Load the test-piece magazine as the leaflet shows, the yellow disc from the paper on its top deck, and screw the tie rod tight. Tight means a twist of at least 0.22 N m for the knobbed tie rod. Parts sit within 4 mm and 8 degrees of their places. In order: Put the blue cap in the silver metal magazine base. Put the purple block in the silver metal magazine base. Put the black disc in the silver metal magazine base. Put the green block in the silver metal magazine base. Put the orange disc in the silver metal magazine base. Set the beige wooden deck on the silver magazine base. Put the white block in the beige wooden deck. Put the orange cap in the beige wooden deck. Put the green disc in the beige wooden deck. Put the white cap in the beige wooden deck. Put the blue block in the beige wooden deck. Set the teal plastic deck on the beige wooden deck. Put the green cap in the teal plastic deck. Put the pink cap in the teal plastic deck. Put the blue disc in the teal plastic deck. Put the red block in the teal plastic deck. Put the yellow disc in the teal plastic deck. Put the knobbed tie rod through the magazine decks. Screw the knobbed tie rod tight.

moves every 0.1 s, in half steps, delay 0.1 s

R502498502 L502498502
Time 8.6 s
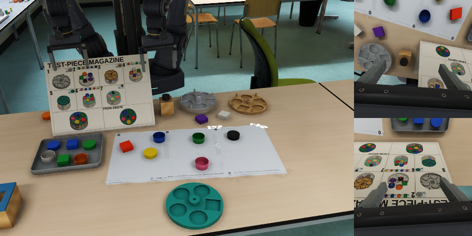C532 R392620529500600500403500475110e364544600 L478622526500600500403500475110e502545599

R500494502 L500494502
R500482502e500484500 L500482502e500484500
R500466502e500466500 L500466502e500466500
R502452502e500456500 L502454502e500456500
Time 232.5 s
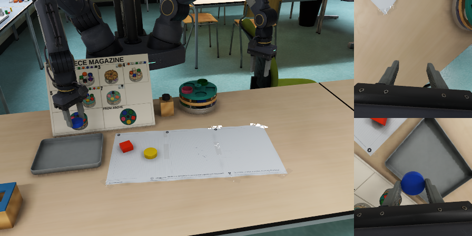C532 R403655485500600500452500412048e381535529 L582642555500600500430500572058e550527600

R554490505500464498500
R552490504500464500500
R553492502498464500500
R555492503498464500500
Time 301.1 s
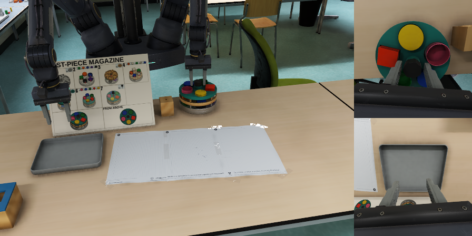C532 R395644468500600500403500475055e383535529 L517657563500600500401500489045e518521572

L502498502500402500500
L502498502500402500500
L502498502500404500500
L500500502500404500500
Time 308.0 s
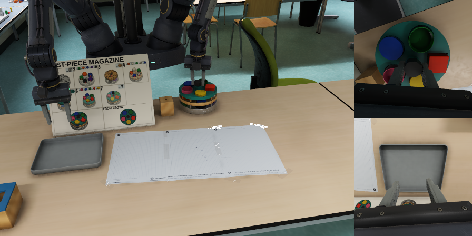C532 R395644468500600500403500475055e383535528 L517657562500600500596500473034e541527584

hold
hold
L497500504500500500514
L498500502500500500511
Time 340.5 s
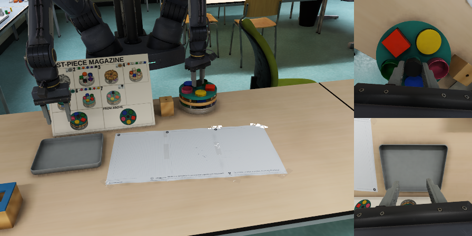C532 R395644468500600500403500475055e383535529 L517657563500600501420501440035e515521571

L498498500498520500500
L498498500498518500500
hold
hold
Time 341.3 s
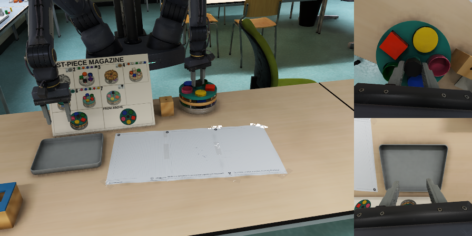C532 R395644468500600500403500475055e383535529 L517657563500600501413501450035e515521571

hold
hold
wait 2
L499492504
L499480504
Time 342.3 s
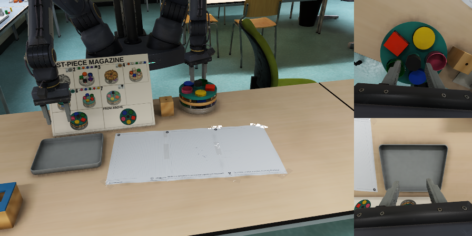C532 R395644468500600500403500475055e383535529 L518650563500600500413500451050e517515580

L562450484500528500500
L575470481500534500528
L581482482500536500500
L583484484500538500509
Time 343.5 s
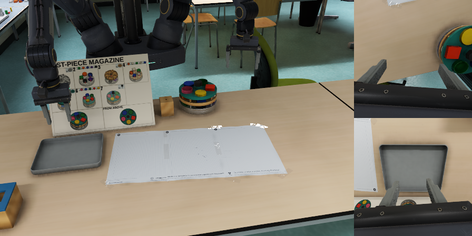C532 R395644468500600500403500475055e383535529 L566635556500600501403500522109e537517599

L537498499500516498500
L523496498500510498500
L510496500
hold
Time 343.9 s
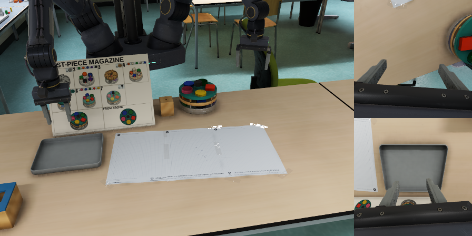C532 R395644468500600500403500475055e383535529 L574635556500600501406500535109e541520599

L500498500
hold
hold
hold
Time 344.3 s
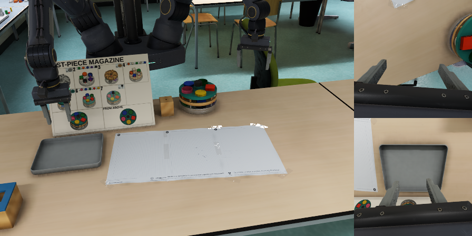C532 R395644468500600500403500475055e383535529 L575635556500600500407500536109e541520599

hold
hold
hold
hold
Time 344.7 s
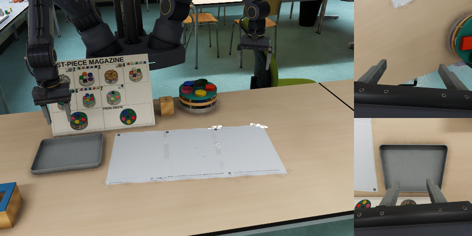C532 R395644468500600500403500475055e383535529 L575635556500600500407500535109e541520599

hold
hold
hold
hold
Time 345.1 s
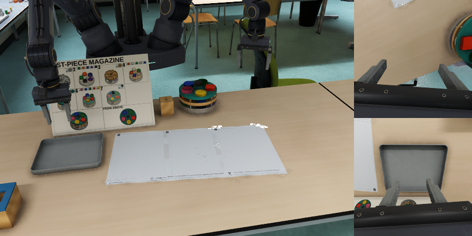C532 R395644468500600500403500475055e383535529 L575635556500600500406500535109e541520599

done
